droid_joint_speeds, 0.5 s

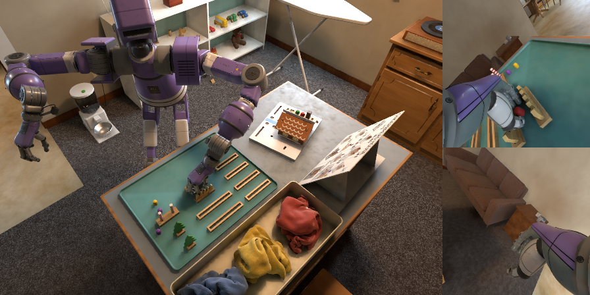R joints 137 86 -101 127 -118 80 -112, 458 -367 1002, 0 0 -100, 90 -43 0, 34, tips 15 22 125, 24 71 126, 6 71 125, -10 40 66. L joints -50 118 53 103 101 -24 -28, 524 231 845, 11 4 -99, -56 83 -3, 27, tips 14 -26 124, 24 -67 125, 6 -68 125, -10 -40 66. Torso joints 395. Base. Camera 1143 317 1816, -65 1 -76, 1 100 -1

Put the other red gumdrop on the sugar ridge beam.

[0.00, 0.00, 0.00, 0.00, 0.00, 0.00, 0.00, 0.65, 0.000, 0.000, 0.000, 0.000, 0.000, 0.000, 0.000, 0.000, 0.000, 0.000, 0.000, 0.000, -0.01, 0.00, 0.00, -0.01, 0.00, 0.00, -0.01, 0.79, 0.001, -0.009, 0.002, 0.000, 0.006, 0.000, 0.000, 0.007, 0.000, 0.000, 0.000, 0.000, 0.000, 0.000, 0.000, 0.000]
